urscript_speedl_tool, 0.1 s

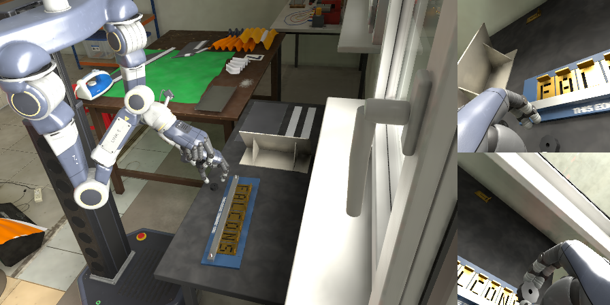R -124 610 837, 12 99 -3, 95 -12 -27, 21, tips 15 27 124, 24 63 126, 7 63 125, -10 43 56, -22 42 51. L -110 810 1004, 1 100 0, -98 1 -21, 39, tips 15 -21 124, 24 -75 125, 6 -75 125, -10 -41 65, -21 -39 59. Base. Camera 1579, -4 57 82, 100 7 0

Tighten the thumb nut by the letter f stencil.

speedl(in_tool([0.000, 0.000, 0.000, 0.00, 0.00, 0.00]), a=5) # right
rq_move(239) # right
set_thumb([0.014, 0.010, -0.001]) # right
set_index([0.000, 0.000, 0.000]) # right
set_middle([0.000, 0.000, 0.000]) # right
set_ring([0.000, 0.000, 0.000]) # right
set_little([0.000, 0.000, 0.000]) # right
speedl(in_tool([-0.003, 0.006, 0.005, -0.03, 0.00, -0.04]), a=5) # left
rq_move(142) # left
set_thumb([0.000, 0.000, 0.000]) # left
set_index([0.000, 0.000, 0.000]) # left
set_middle([0.000, 0.000, 0.000]) # left
set_ring([0.000, 0.000, 0.000]) # left
set_little([0.000, 0.000, 0.000]) # left
set_base([0.000, 0.000, 0.00])
